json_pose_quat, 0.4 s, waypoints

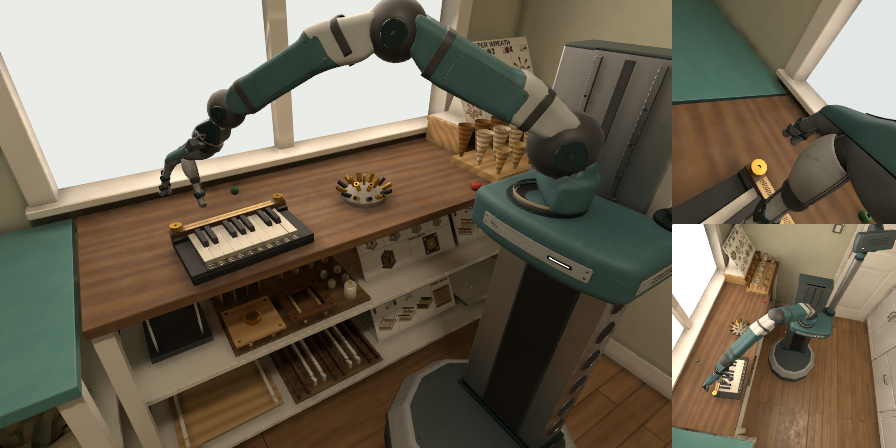R 620 -496 151, 18 10 -98, 52 -85 1, 96, tips 15 -10 124, 24 105 124, 6 105 125. Base. Camera 715 357 574, -42 -73 -54, -87 50 0
{"arm": {"position": [0.620, -0.496, 0.151], "rotation": [0.021, -0.957, -0.272, -0.101], "gripper": 0.096, "thumb": [0.015, -0.010, 0.124], "index": [0.024, 0.105, 0.124], "middle": [0.006, 0.105, 0.125]}, "base": [0.000, 0.000, 0.000]}

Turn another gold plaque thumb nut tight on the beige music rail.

{"arm": {"position": [0.567, -0.448, 0.176], "rotation": [0.004, -0.929, -0.369, -0.024], "thumb": [0.015, -0.012, 0.123], "index": [0.024, 0.106, 0.125], "middle": [0.006, 0.106, 0.125]}}
